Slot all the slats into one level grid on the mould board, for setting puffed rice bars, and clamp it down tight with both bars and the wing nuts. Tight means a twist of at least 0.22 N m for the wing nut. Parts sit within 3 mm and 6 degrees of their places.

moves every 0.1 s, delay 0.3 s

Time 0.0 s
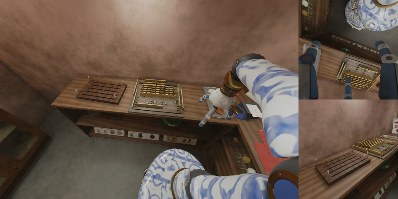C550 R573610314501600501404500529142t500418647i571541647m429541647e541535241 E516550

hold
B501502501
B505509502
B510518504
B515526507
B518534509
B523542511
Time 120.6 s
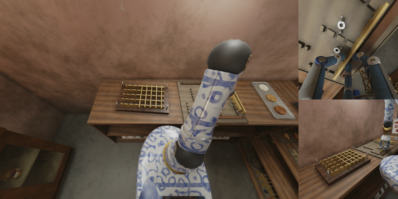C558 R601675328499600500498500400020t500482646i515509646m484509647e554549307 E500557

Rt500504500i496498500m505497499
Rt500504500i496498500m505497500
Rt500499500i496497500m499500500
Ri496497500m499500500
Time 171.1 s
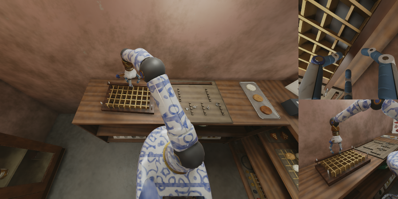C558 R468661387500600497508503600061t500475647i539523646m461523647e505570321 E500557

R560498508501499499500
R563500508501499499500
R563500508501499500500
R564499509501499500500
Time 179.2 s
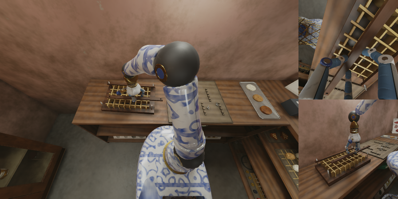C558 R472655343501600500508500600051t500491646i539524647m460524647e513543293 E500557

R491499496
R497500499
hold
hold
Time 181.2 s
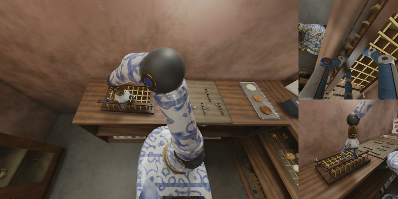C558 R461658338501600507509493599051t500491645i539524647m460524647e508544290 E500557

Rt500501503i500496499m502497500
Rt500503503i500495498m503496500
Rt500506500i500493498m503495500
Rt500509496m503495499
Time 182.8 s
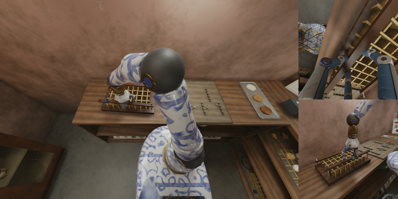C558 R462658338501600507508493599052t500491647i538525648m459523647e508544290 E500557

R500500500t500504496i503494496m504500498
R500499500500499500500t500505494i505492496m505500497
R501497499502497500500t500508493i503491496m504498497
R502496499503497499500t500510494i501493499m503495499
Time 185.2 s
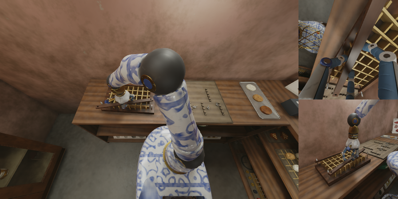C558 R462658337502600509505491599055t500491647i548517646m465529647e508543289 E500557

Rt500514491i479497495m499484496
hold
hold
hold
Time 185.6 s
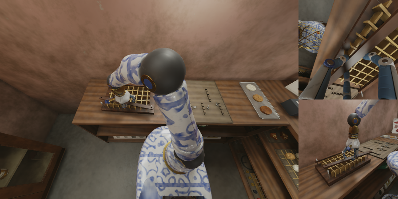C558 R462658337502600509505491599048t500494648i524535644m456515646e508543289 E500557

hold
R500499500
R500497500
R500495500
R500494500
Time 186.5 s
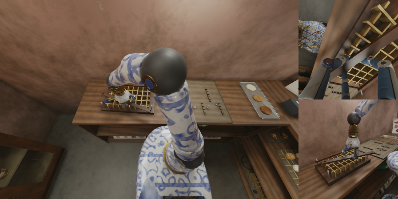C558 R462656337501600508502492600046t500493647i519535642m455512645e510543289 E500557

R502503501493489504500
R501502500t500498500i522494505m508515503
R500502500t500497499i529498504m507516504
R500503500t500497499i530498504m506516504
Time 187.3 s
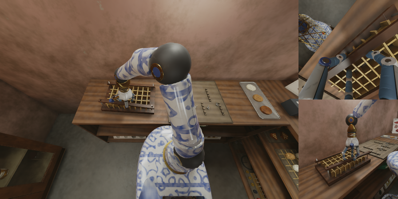C558 R463659337492599492478506597064t500485648i545537646m462527648e514546298 E500557

R500499501500500500500
R500498501500499500500t500511496m499499499
R500499501t500516494m499499500
Rt500521491
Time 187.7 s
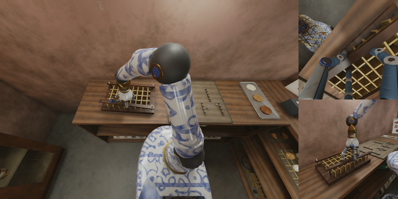C558 R463660337492599492480506598065t500486649i550538646m462524647e513546298 E500557

Rt500526486
Rt500530482
Rt500532478
R500499502501498500500
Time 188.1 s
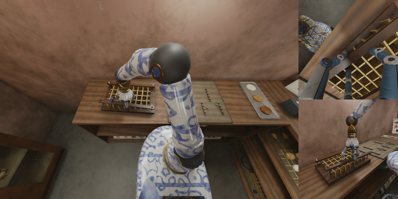C558 R463660337492599492481507598065t500487649i550538646m461523647e513546298 E500557

R500499502501500500500
R500499502500502500500
R500499503500503500500
R500499503500504500500
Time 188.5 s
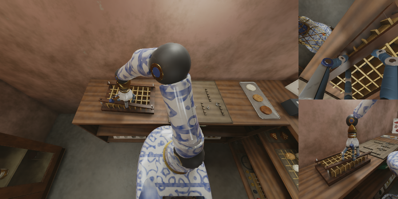C557 R463660337492599492483507598063t500493646i550543645m461523647e513546298 E500557

R500499502500505500500
R500499502500505500500
R501499502500505500500
R501499502500505500500
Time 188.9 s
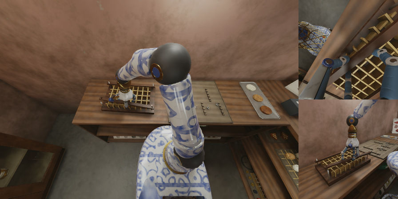C558 R463660337491599492494507600062t500497644i552544644m461523647e513545297 E500557

R500499501501504500500t500491505m500498500
R501499501501504500500t500484507m500495499
R501499500500503500500t500480508m500493499
Rt500487504i500492500m501497499
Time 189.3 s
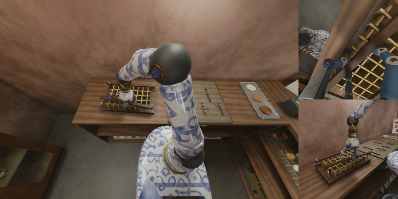C558 R463660338490599493504507600062t500497644i556539645m461525647e513545296 E500557

R500500500500500500500t500499500i503495499m500501500
Rt500510497i503497500m500503501
Rt500513496
Rt500509496i501500500
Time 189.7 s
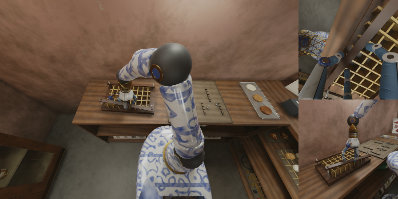C558 R463660338489599494508507599068t500478651i556522646m461520646e513545296 E500557

Rt500505498
hold
hold
hold
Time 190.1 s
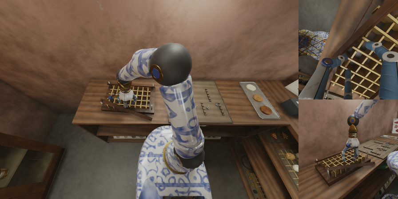C558 R463660338489599494507507599061t500491647i558521646m461522647e513545296 E500557

R500494499501501500500t500495500i490498501m507496500
R500490497504502499500t500475500i474496501m508496500
R501493491510505498500t500474500
R502498486517509496500t500479499i483498500
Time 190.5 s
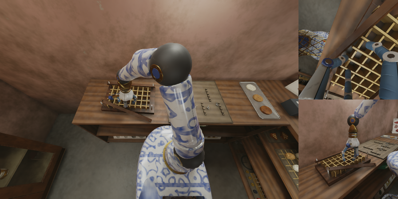C558 R463659338489599494508507599059t500491647i556521646m462522647e514544295 E500557

R503500481523512496500
R503500478526513497500i497500500
R502501478527513498500t500499500
R501503479527513499500
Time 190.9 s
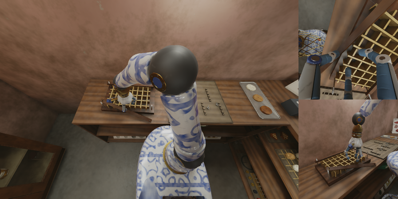C558 R464657333495598517519484597057t500465646i533518647m468518647e512540282 E500557

R500505481526511500500
R501508485522509501500
R501509489516506501500
R501510493509503500500
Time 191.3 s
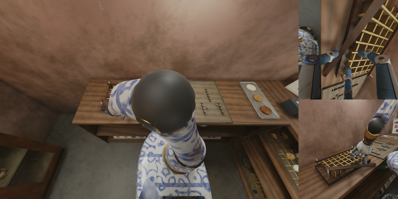C558 R465658326502586551535451580057t500464646i531518647m468518647e503539263 E500557

R501509497503501500500
R501507499
R500505500
hold
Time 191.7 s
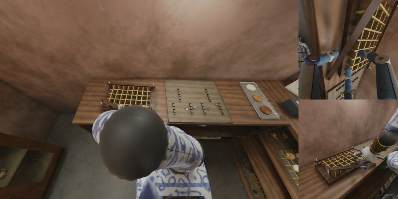C558 R466662323505577563540440570057t500464646i531518647m468518647e494544255 E500557

hold
hold
Rt500508500i503502500m497501500
hold
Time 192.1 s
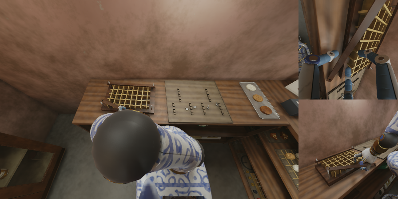C558 R466663323505577563540440570057t500464646i531518647m468518647e493545254 E500557

hold
hold
hold
hold
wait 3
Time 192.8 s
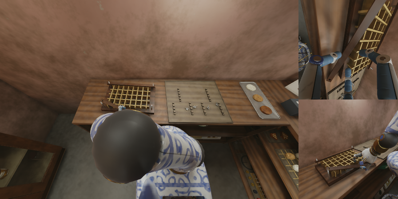C558 R466663323505577563540440570056t500472646i534520647m466519647e493545254 E500557

R501506504
R502512509499500500500
R502514511
R501512510
R500510507
R500508506
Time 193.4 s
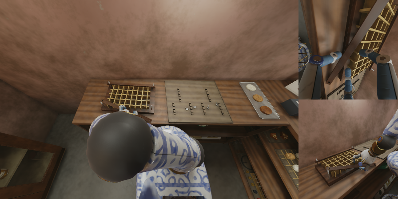C558 R466667326505578562540441570056t500472646i534520647m466519647e489548254 E500557

R500505504
R500504502
R500503501
R499502500
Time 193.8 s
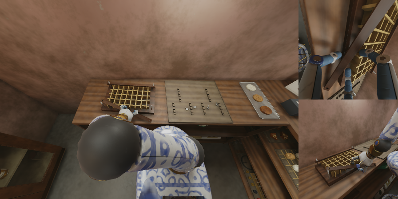C558 R466671328505578562539441570056t500472646i534520647m466519647e484551254 E500557

R499501500
R500501500
hold
hold
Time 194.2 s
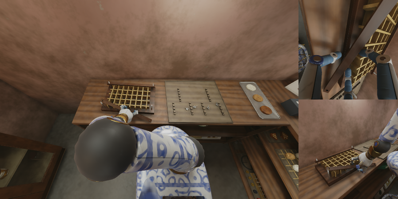C558 R466672328505578562540441570056t500472646i534520647m466519647e483552254 E500557

hold
Rt500516500
hold
hold
Rt500506500
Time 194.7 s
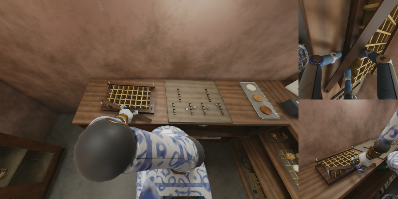C558 R466672329505578562539441571054t500475647i534520647m466519647e483553254 E500557

Rt500508499i500499500m501500499
Rt500511498i500498500m501499499
Rt500513496i500497500m501497499
Rt500512494i500495500m501495499
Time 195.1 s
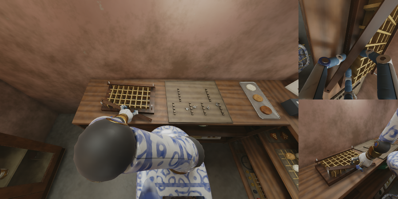C558 R466672328505578562539441571047t500486648i534521647m466521647e483553254 E500557

Rt500511492i500493499m501491498
Rt500509490i499491498m501488498
hold
hold
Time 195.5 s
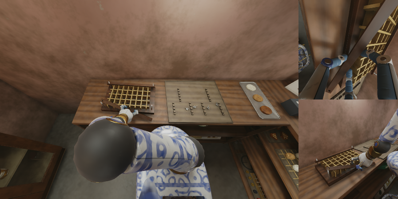C558 R466672328505578562539441571046t500489647i535522647m466523646e483553254 E500557

R500493500
R500486500
R501477501
R501471503
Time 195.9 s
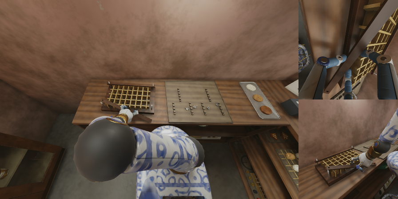C558 R466671329505578562540441570046t500487644i534521646m465520646e484552254 E500557

R501471507498499500500
R500476510495498499500
R501485510490497497500
R501492507485495497500
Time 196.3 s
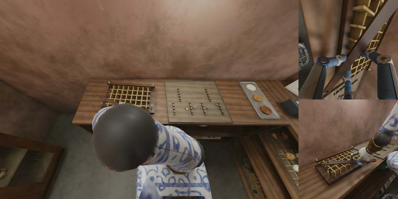C558 R466661330504579561539442572046t500487644i534521646m465520646e495543259 E500557

R501495507483494497500
R501495507482493498500
R500497507482493498500
R500497508482492499500
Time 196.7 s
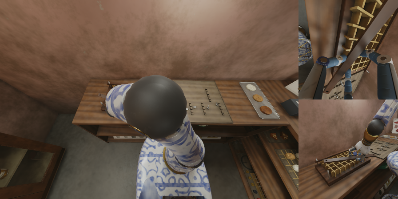C558 R467656333504589546532455583046t500487644i534521646m465520646e505539269 E500557

R500498508482492499500
R501498508482492500500
R500499507482493500500
R500500508484493500500
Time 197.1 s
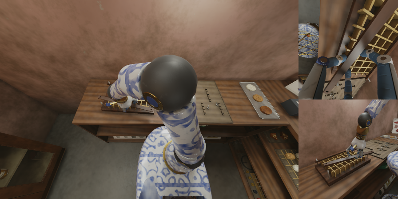C558 R467655335503597523522477595046t500487644i534521646m465520646e510539279 E500557

R501500506486494500500
R501499505490496501500
R501499503495498501500
R500501501
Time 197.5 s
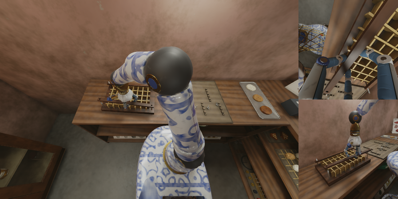C558 R467655337502600500512499599046t500487644i534521646m465519646e511543289 E500557

hold
hold
hold
R501503500505498500500
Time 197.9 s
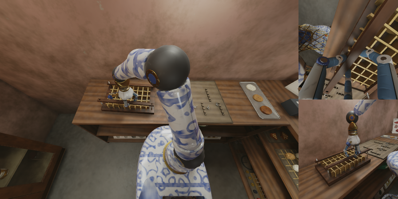C558 R467655338501600496510504599046t500487644i534521646m465520646e511544292 E500557

R502506500510496500500
R501505500508497500500
R500503500
hold
hold
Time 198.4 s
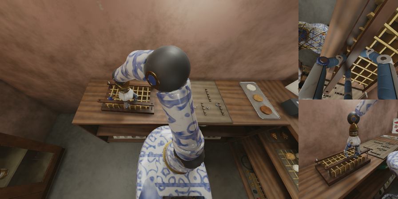C558 R467657338501600504507496600046t500487644i534521646m465520646e511543289 E500557

hold
R500500500501500500500
R500500500502501500500
R500501500502501501500
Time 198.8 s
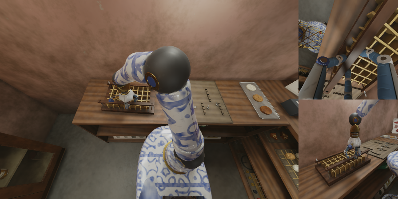C558 R467658338501600505507495600046t500487644i534521646m465520646e510543289 E500557

hold
R500502500
hold
R500502500
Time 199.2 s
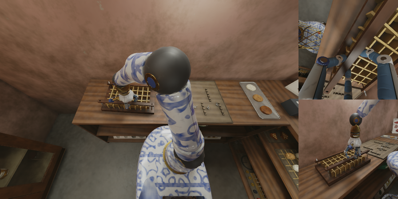C558 R467658338500600508508492599046t500487644i534521646m465520646e510542289 E500557

R500502500
R500503500
R500503500
R500503500
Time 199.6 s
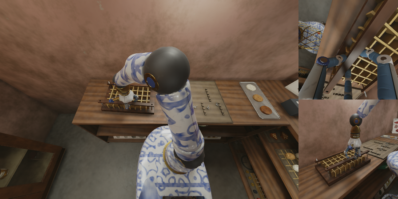C558 R467659338500600508508492599046t500487644i534521646m465520646e510543289 E500557

R500503500
R500502500
hold
hold
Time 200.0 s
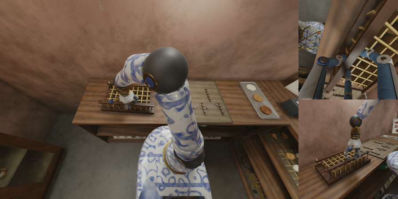C558 R467661338500600508508492599046t500487644i534521646m465520646e509543290 E500557

R500500500
R500502500500500499500
R501504499
R501505499
R500504500
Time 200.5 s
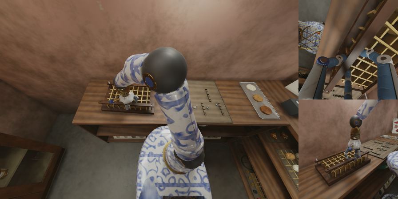C558 R467661338501600508508492599046t500487644i534521646m465520646e509544290 E500557

R500505500
R500505500
R501504500
R501502500
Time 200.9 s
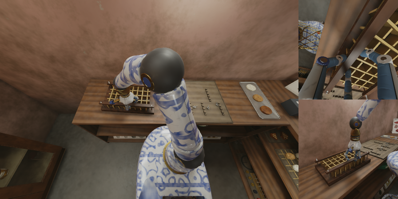C558 R467664338501600507508492599046t500487644i534521646m465520646e508544291 E500557

R500501500
R500501500
R499501500
R499501500
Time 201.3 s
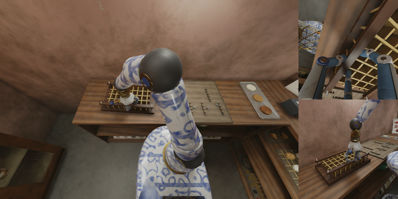C558 R467665338501600508508492599046t500487644i534521646m465520646e507545291 E500557

R500502500
R501502500
R501502500
R500502500
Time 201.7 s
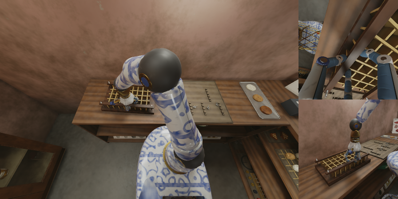C558 R467666338501600508508492599046t500487644i534521646m465520646e507545292 E500557

hold
R500502500t500502505i500498502m501500502
Rt500508502
R500500500t500512501i501496503m502500503
Rt500511498i500495501
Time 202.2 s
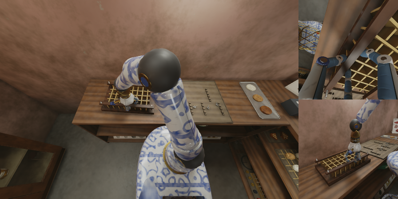C558 R467666338501600508508492599046t500487645i534521646m465520646e507545292 E500557

Rt500510496i499492499m502498501
Rt500510492i498490497m501495499
hold
hold
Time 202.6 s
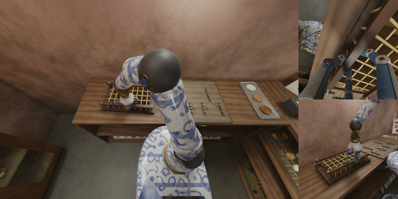C557 R467665338501600508508492599046t500488650i535522649m466522648e507545292 E500557

R500501500
hold
R500501499
hold
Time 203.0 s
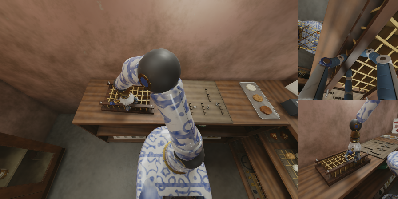C558 R467666338502600508508492599046t500488647i535521647m466521647e507545292 E500557

R499501499
R500501499
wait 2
R500502500
hold
R500503500
Rt500501499i499497499m499497499
Rt500501498i499496499m499495499
Ri498495499m498494499
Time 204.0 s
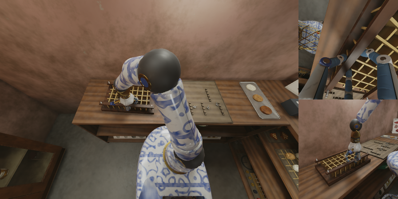C558 R467666338502600508508492599046t500488647i535521647m466522647e506545292 E500557

Rt500505497i498493499m498493500
Rt500505498i498495500m500496501
R500502500t500502499i500499500m500499500
Rt500499500i501501500m500502500
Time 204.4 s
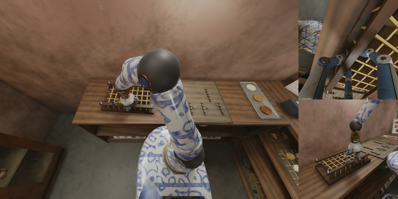C558 R467666338502600508507492599047t500486647i534520646m465520646e506545292 E500557

R500501501t500499500i502501500m499502500
Rt500498500i502501500m498503501
R499500501t500498500i503502500m497503501
R499498500t500493500i505503500m493505501
R500493500t500483500i510505500m487508501
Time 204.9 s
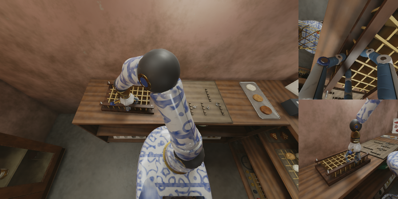C558 R467666338502600508508492599049t500484647i535521647m466520645e506545292 E500557

R501487500t500474499i514507500m484509500
R500482500i510505500m490505500
R500482500i504502500m497501500
R500488500t500496500i499499500m502498500
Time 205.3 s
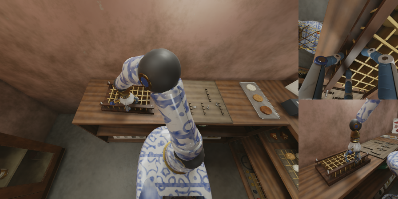C558 R467664338501600508508492599069t500472647i542525647m457526647e508544291 E500557

R500495500i497498500m504497500
Ri496498500m504497500
Ri496498500m504497500
Ri496498500m504497500
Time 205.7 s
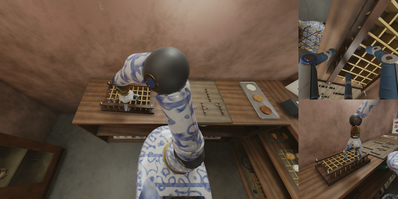C558 R467658338501600508508492599089t500455646i548528647m451529646e510543289 E500557

Ri496497500m505497500
Ri496497500m505498500
Ri500499500m501500500
R501495500t500506500i496498500m504498500
